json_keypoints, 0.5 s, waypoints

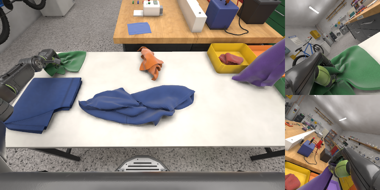R 563 -638 406, 56 -10 -82, 81 -15 57, 0, tips 16 43 123, 21 57 125, 5 58 125, -12 53 122, -28 55 109. L 705 527 39, 45 8 -89, -88 -15 -46, 8, tips 15 -30 123, 20 -48 124, 4 -58 124, -13 -61 121, -28 -49 109. Base. Head 0 55. Camera 94 -2 540, 57 0 -82, 0 -100 0
{"right": {"points": [495.9, -625.7, 504.6, 554.7, -636.2, 400.1, 570.9, -639.2, 411.4], "thumb": [15.8, 42.8, 122.6], "index": [21.0, 56.9, 125.0], "middle": [4.6, 58.5, 125.1], "ring": [-12.4, 52.8, 121.6], "little": [-27.7, 55.3, 109.2]}, "left": {"points": [650.7, 516.8, 145.6, 692.4, 524.5, 32.5, 717.1, 528.9, 45.4], "thumb": [14.7, -29.8, 123.3], "index": [20.3, -47.8, 124.5], "middle": [3.7, -58.3, 124.5], "ring": [-12.8, -61.3, 121.0], "little": [-27.6, -49.1, 109.2]}, "base": [0.0, 0.0, 0.000], "head": [-0.001, 0.960]}

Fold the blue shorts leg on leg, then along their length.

{"right": {"points": [494.6, -624.6, 506.3, 553.4, -635.2, 401.7, 569.7, -638.2, 413.1], "thumb": [16.5, 47.7, 121.4], "index": [20.7, 51.6, 123.0], "middle": [4.6, 56.6, 124.3], "ring": [-12.4, 53.5, 121.6]}, "left": {"points": [650.8, 515.7, 143.9, 695.9, 523.7, 32.6, 713.6, 526.8, 41.8], "thumb": [15.9, -37.4, 121.3], "index": [19.8, -40.8, 121.5], "middle": [3.8, -56.1, 123.6], "ring": [-12.7, -60.4, 120.7], "little": [-27.1, -49.0, 109.2]}}
